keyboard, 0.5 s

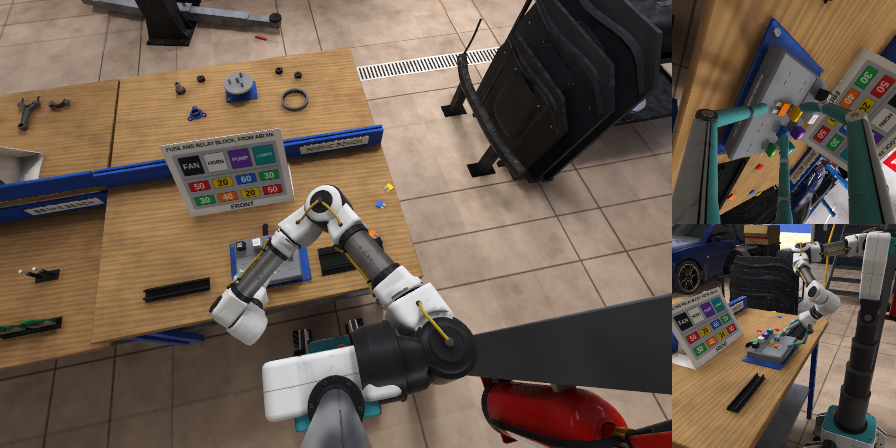R -264 1041 280, -14 74 66, -13 -67 73, 57, tips 0 -34 199, 30 18 200, -30 18 200. Base. Camera 1137, 0 91 41, 100 0 0

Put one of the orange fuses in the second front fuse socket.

> a1 r6 w3 k5 l1 x9 thumb 0 4 0 index -5 -3 0 middle 4 -3 0
